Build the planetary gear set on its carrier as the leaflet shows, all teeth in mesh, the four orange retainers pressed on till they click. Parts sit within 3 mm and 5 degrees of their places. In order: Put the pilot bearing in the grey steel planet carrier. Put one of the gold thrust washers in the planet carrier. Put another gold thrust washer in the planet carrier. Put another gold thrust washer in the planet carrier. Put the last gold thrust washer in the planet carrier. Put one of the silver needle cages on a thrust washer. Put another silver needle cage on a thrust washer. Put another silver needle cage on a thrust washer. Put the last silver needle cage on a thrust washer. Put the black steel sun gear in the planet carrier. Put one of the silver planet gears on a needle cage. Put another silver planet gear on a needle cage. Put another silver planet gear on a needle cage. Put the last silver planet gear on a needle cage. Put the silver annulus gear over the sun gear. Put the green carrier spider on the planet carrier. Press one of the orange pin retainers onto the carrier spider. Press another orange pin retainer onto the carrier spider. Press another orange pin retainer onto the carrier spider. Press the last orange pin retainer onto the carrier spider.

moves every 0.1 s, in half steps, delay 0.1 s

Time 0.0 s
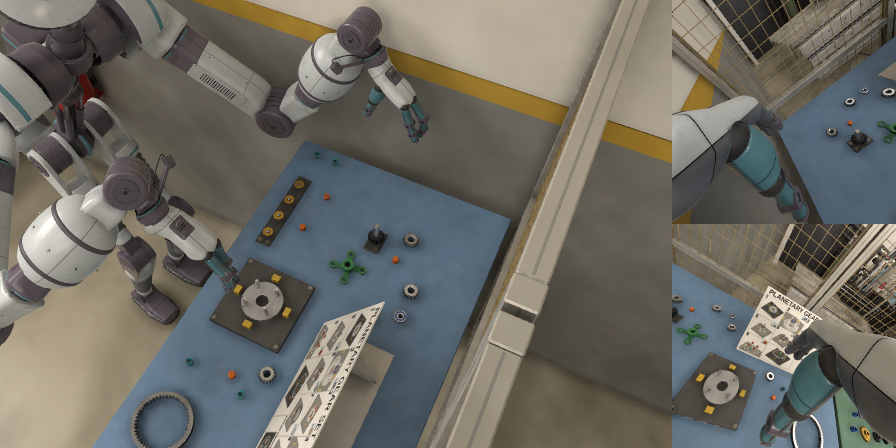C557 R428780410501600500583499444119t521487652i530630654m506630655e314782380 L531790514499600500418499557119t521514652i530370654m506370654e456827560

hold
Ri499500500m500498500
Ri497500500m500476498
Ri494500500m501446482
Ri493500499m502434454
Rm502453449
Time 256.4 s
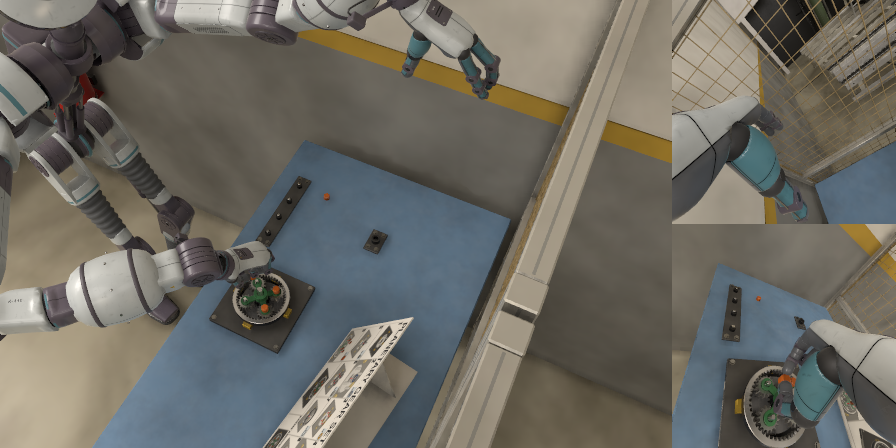C557 R446833431500600500583500556004t524540633i527572636m509556579e317776379 L546694453515598510410509543119t521514652i530370654m506370654e465717529

R500544504
R500530500
R500516500
R500504500
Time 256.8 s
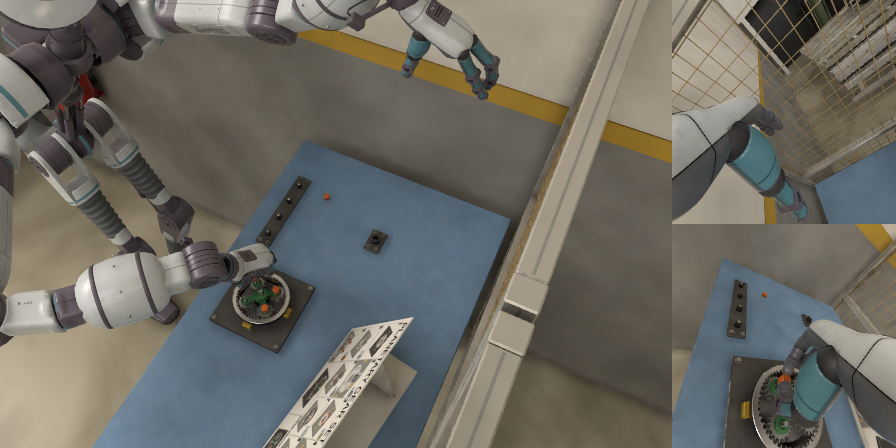C557 R446841432500600500582500557004t524540633i527572636m509556579e319780380 L546694453515598510410509543119t521514652i530370654m506370654e465717529

hold
hold
hold
R500504498
R500508498
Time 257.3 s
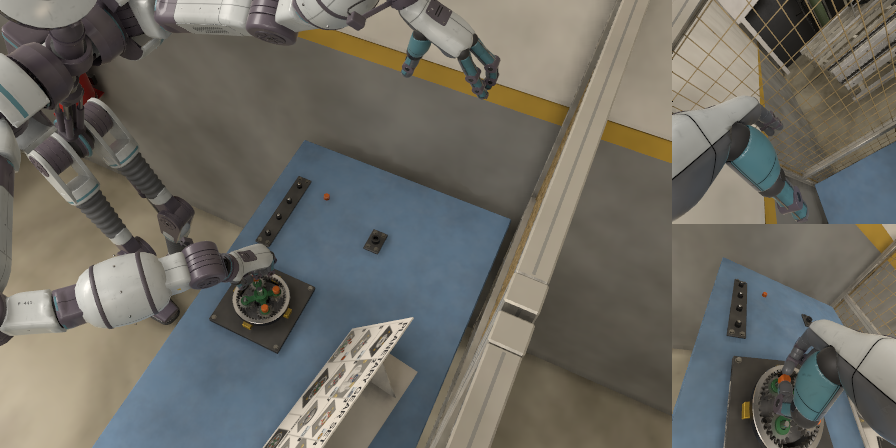C557 R446841432500600500582500557004t524540633i527572636m509556579e319780380 L546694453515598510410509543119t521514652i530370654m506370654e465717529

R502510500
R502510500
R500510500
R500510500
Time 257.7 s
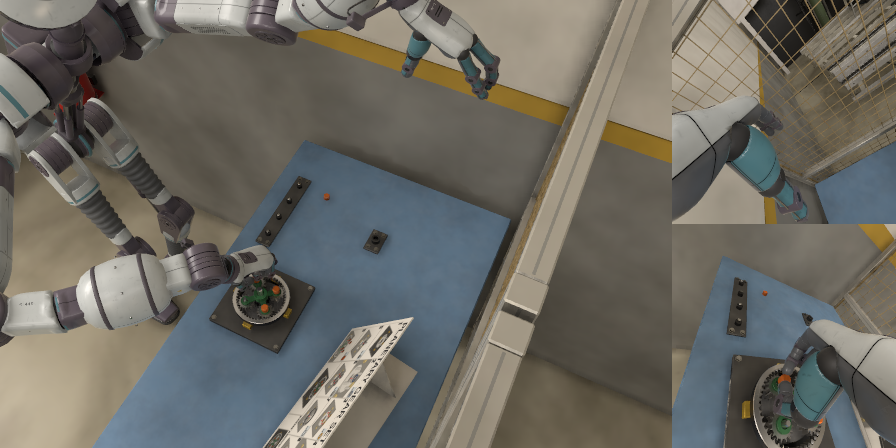C557 R447843432500600500582500557004t524540633i527572636m509556579e319781380 L546694453515598510410509543119t521514652i530370654m506370654e465717529

R500508500e502496500
R500508500
R500508498
R498508500
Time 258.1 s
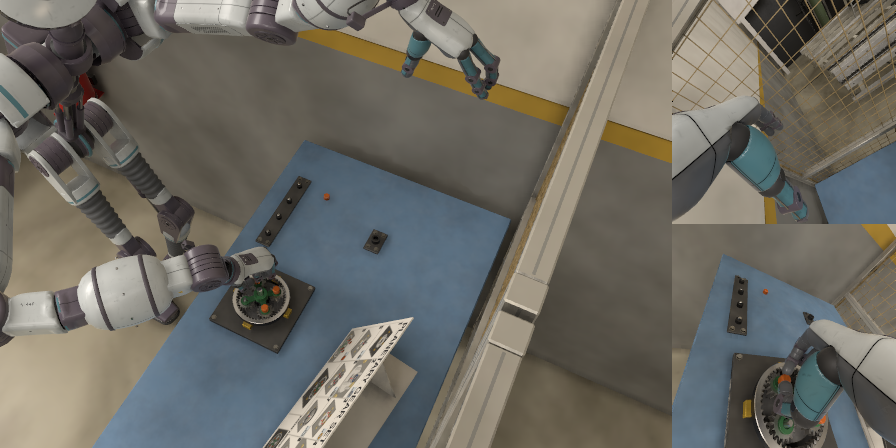C557 R447844432500600500582500557004t524540633i527572636m509556579e320780380 L546694453515598510410509543119t521514652i530370654m506370654e465717530

R498506500
R498508500
hold
R500510500
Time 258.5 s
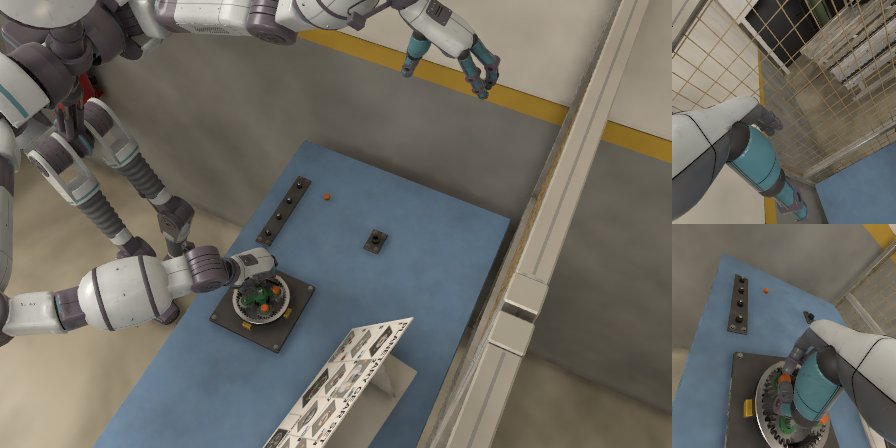C557 R447845432500600500582500557004t524540633i527572636m509556579e319781380 L546694453515598510410509543119t521514652i530370654m506370654e465717530

R500512500
R498514500
R498514500
R498516500
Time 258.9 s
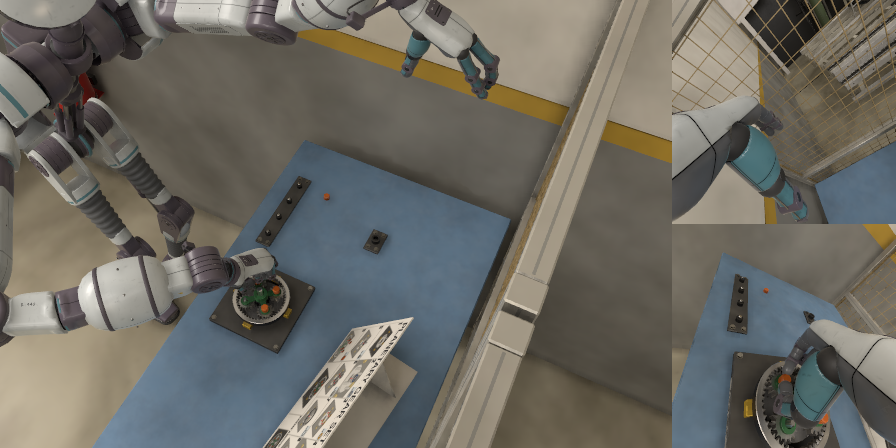C557 R447846432500600500582500557004t524540633i527572635m509556579e319781380 L545694453515598510410509543119t521514652i530370654m506370654e465717530

R498518500
R498520500
R498522500
R502502498500500500500
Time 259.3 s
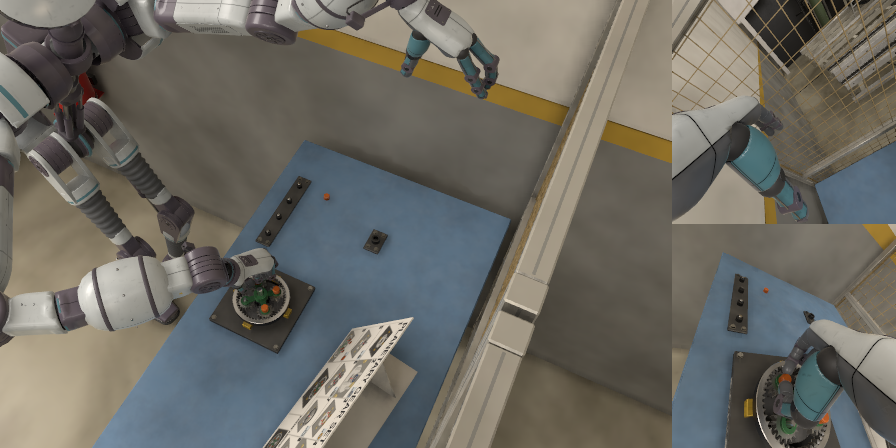C557 R447846432501600500582499557004t524540632i527572635m509556579e319782380 L545694453515598510410509543119t521514652i530370654m506370654e465717529

R500500498
hold
hold
L500500500
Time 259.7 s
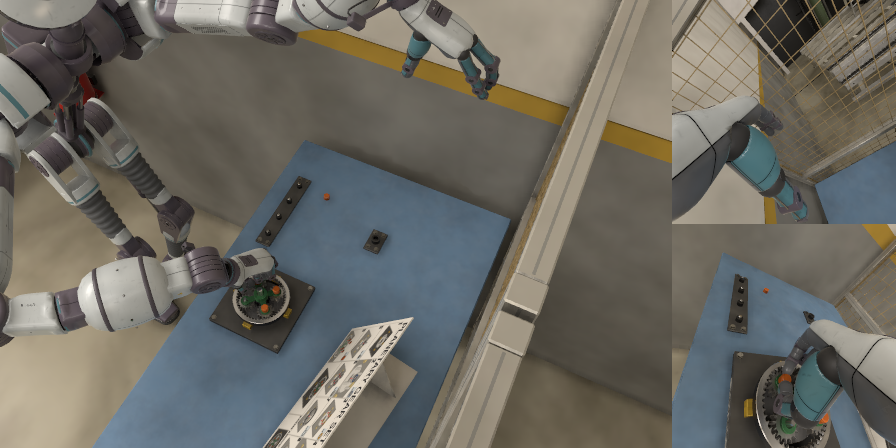C557 R447846432501600500582499557004t524540633i527572635m509556579e319782380 L546694453515598510410509543119t521514652i530370654m506370654e465717530

hold
R500502500500500502500
R500500500
R500496500
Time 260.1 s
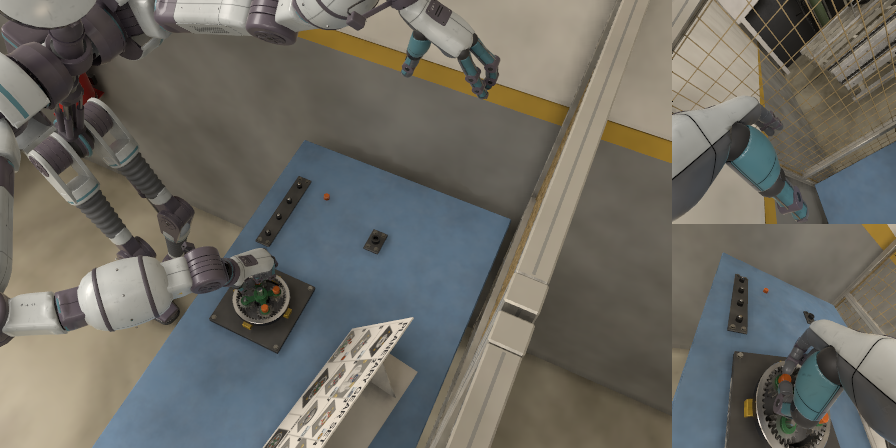C557 R447846432501600500582500557004t524540633i527572635m509556579e319782380 L546694453515598510410509543119t521514652i530370654m506370654e465717530

R498494500
hold
R500496500
hold
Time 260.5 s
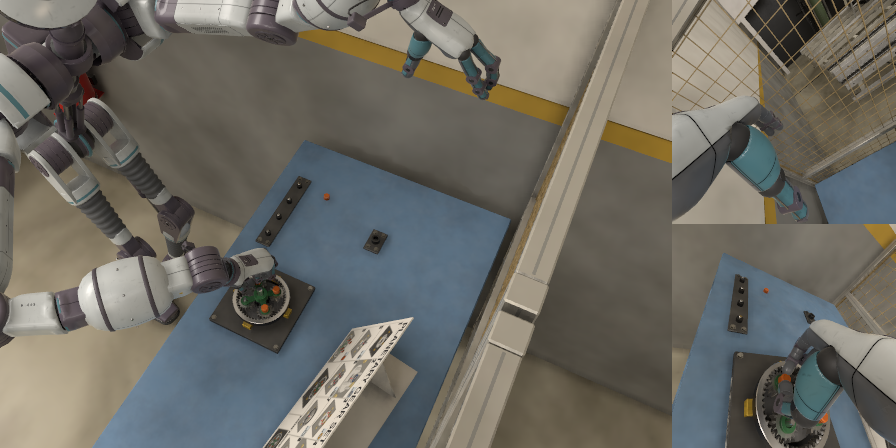C557 R446845432500600500582500557003t524541633i527572636m509556579e319781380 L546694453515598510410509543119t521514652i530370654m506370654e465717530

L498500500
Rt501506497i501493496
R500496500t500501499i500498499
Rt500499500i500501500
hold
Rt500499500i500502500
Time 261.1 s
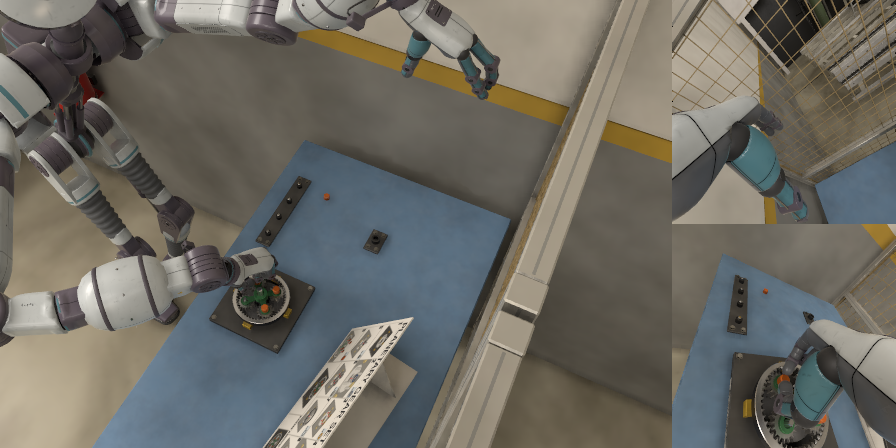C557 R447845432500600500582500557004t524540633i527573636m509556579e319781380 L546694453515598510410509543119t521514652i530370654m506370654e465717530

Rt500498500
R500496500t500496500i500504500
R500484500t500494500i499507499m500499505
R500466500t500496500m500498509
R502444504t500499500m500498509
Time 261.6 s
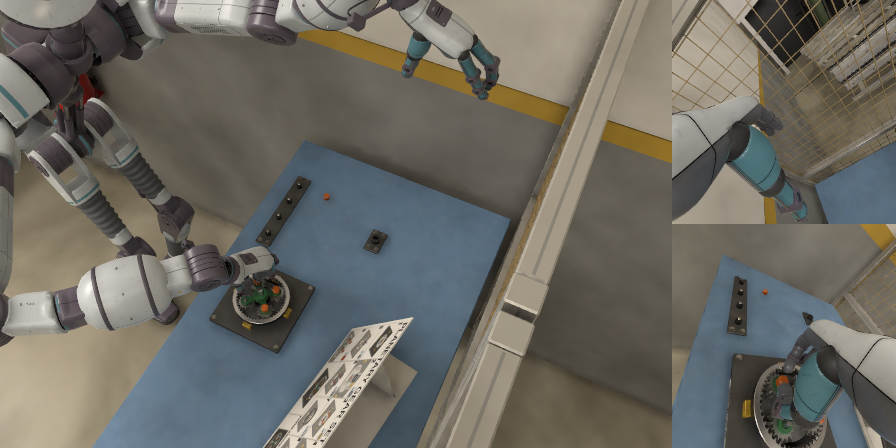C557 R447843432500600500582500557012t524535633i526579635m509555582e319781380 L546694453515598510410509543119t521514652i530370654m506370654e465717530

R510434516500498500500t500499500i499503500m500500507
R529450550500492500500t500498500i499503500m500500505e548482505
R547480583500488502500e576496513
R559506601500484502500i500501500m500500502e596510523
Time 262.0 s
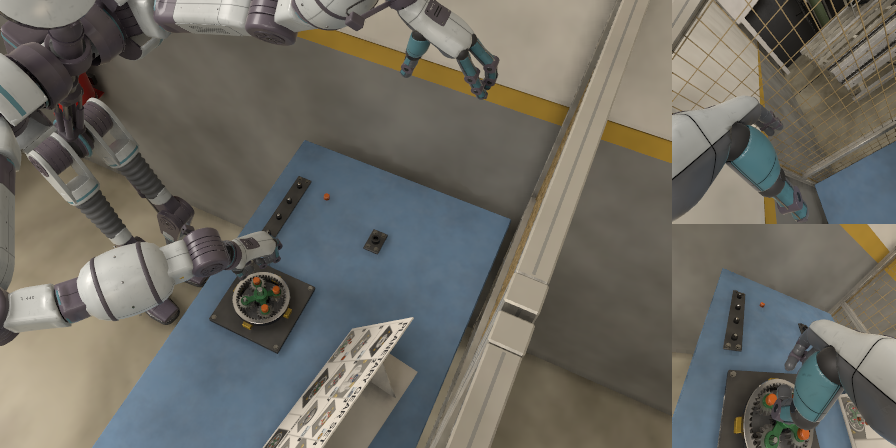C557 R450832438500600500581500559015t524533633i526583635m509554591e323777380 L545694453515598510410509543119t521514652i530370654m506370654e465717529

R561520601500480500500e598520531
R559524601500478500500e598524535
R557522601500480498500e596524541
R555526601502480498500e595524545
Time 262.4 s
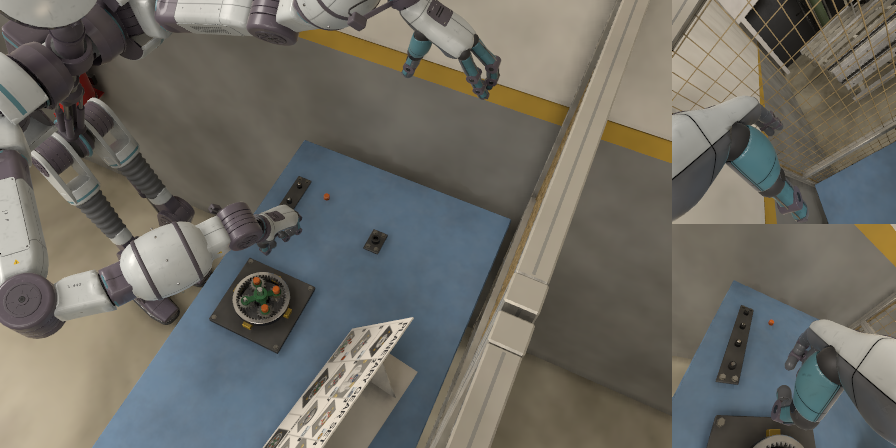C557 R462836458499600500572501570016t524533633i526584635m509554593e343780385 L546694453515598510410509543119t521514652i530370654m506370654e465717530

R559524599502480498500
R557526601500478500500
R559524601500480500500
R559524601500480498500e589518567
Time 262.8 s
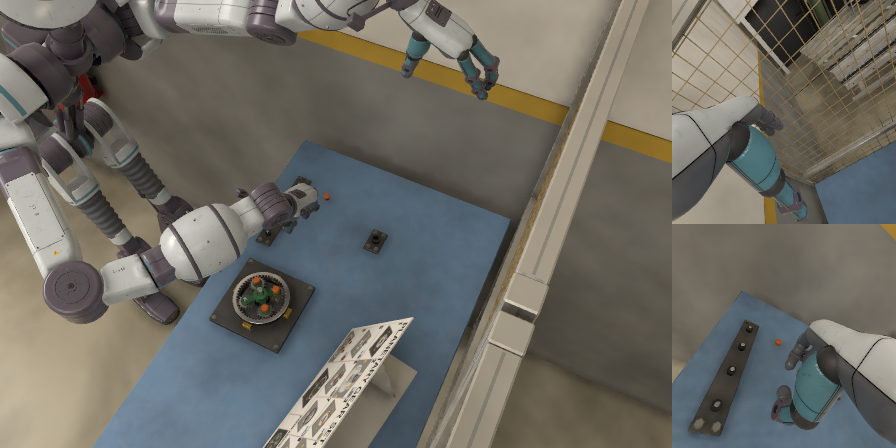C557 R474841478499600500561501580016t524533633i526584635m509554593e362785395 L546694453515598510410509543119t521514652i530370654m506370654e465717529

R557524599500480498500e585514571
R551522591500478498500e577512571
R545522581500480498500e567516567
R537522564500482498500e553516557
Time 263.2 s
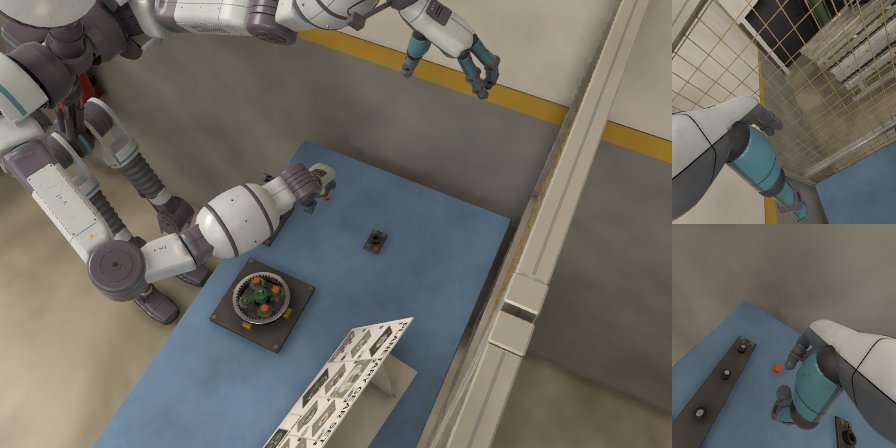C557 R485845497499600500548500588016t524533633i526584635m509554593e380788410 L546694453515598510410509543119t521514652i530370654m506370654e465717530

R527522548500484498500
R516520528500488498500
R508518512500492498500
R502510504
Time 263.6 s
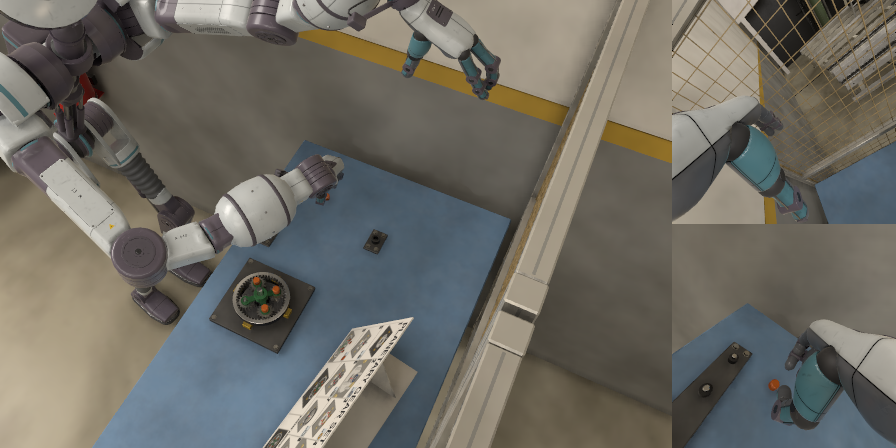C557 R491850506500600500539500592016t524533633i526584635m509554593e389791419 L546694453515598510410509543119t521514652i530370654m506370654e465717529

R500504500500498500500
hold
hold
R500510502
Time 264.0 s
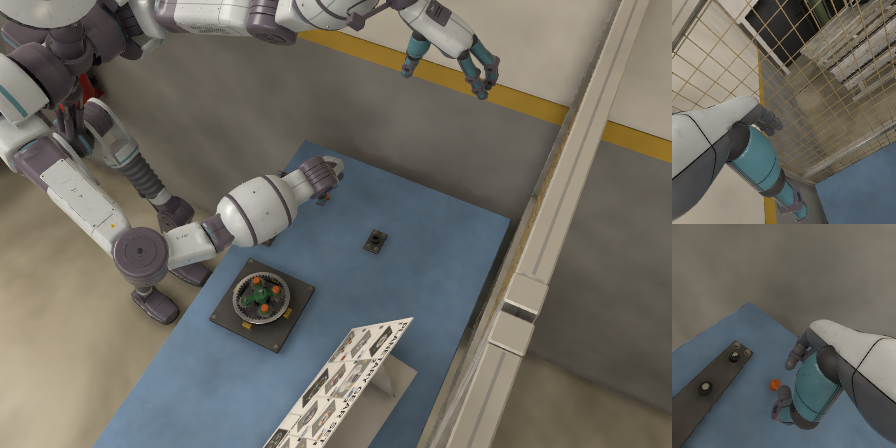C557 R491851506500600500538500593016t524533633i526584635m509554593e390792420 L546694453515598510410509543119t521514652i530370654m506370654e465717529

R498524504
R496534504
R498534502t500501500i500498500
R500528500t500505500i500495500
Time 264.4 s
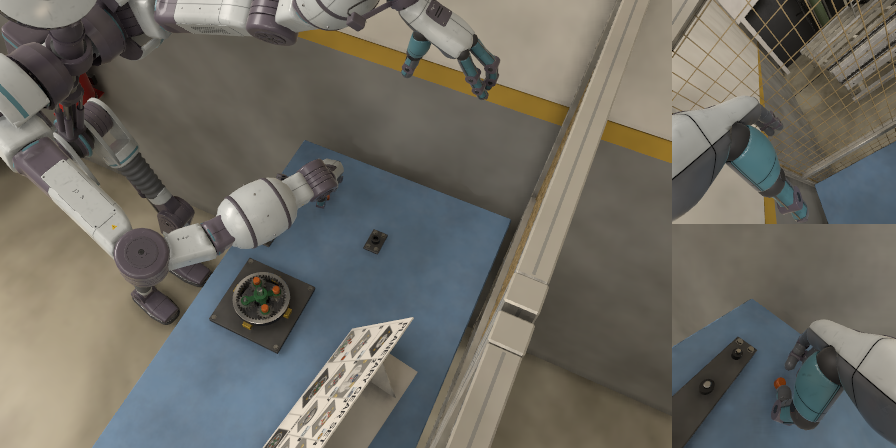C557 R490855507500600500538500593016t524533633i526584635m509554593e389794421 L546694453515598510410509543119t521514652i530370654m506370654e465717530

R500518500
Ri501495500
R500502500i501495500
Ri500495500
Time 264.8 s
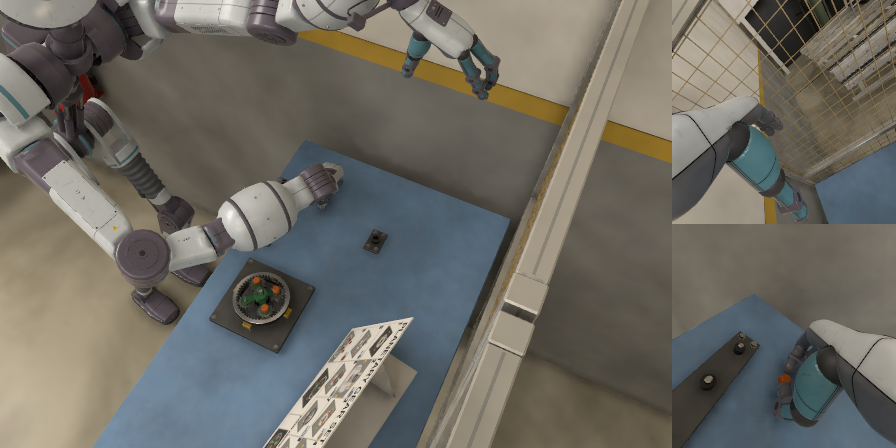C557 R490859507500600500538500593008t524537633i526578635m509554593e389797422 L546694453515598510410509543119t521514652i530370654m506370654e465717529

Rt500502500i500495500
Rt500503500i500495500
Rt501504500i501495500
Rt501501499i501498499
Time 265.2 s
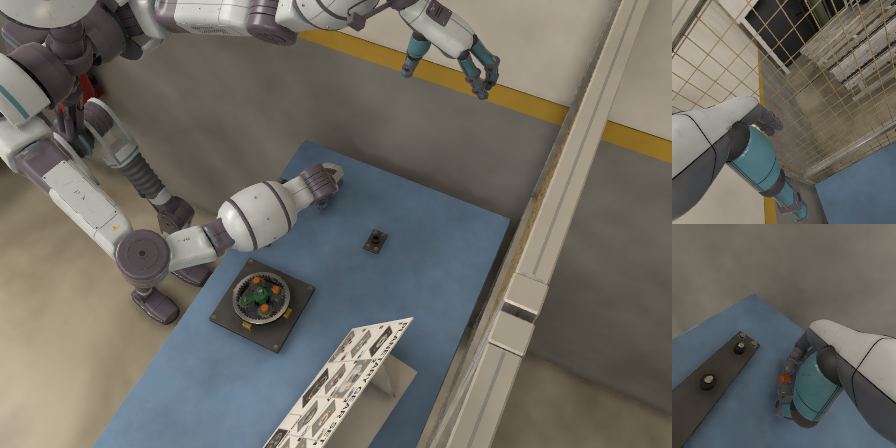C557 R490859507500600500538500593004t524539633i527572636m509554593e389797422 L546694453515598510410509543119t521514652i530370654m506370654e465717529

R500498500t501505498i501496497m500500497
R500494500t501508496i501492495m500499496
R500488500t501509496
R500476500t501510496i502491496m500500496e502482492
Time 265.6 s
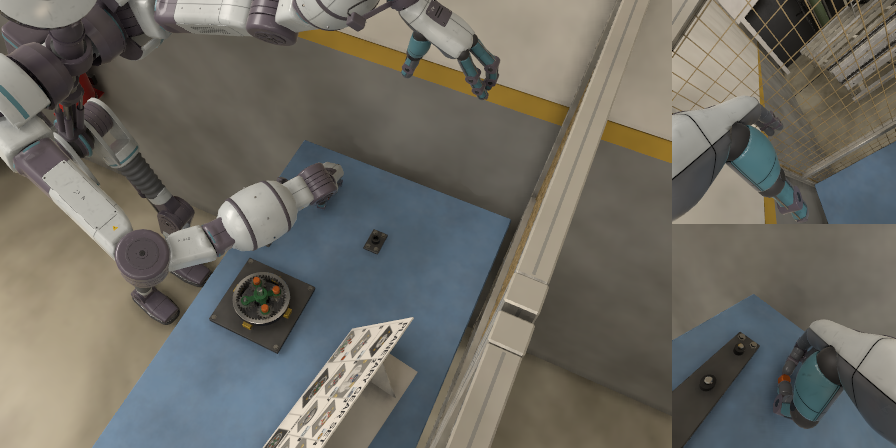C557 R490858507500600500538500593003t524540633i527572635m509554589e389797422 L546694453515598510410509543119t521514652i530370654m506370654e465717529

R498464496m500500496e500478488
R488454478502498498500m500500496e488476476
R475456454502494500500i501490495m500500496e472480462
R459460424500492500500e455480445
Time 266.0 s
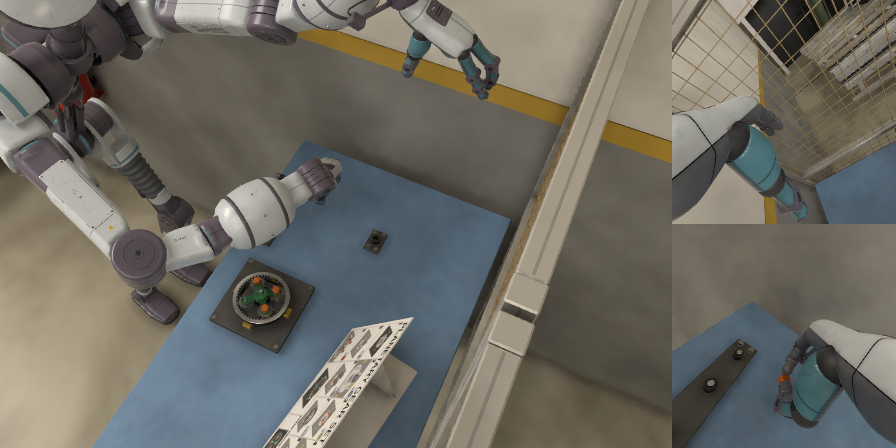C557 R489851504501600500537500593002t524540633i528572636m509554585e388793419 L546694453515598510410509543119t521514652i530370654m506370654e465717529

R447470407500490500500m500500496e443486437
R443474397500490500500e433488433
R441474395500488502500e433488439
R441474395500488502500m500502498e433486443
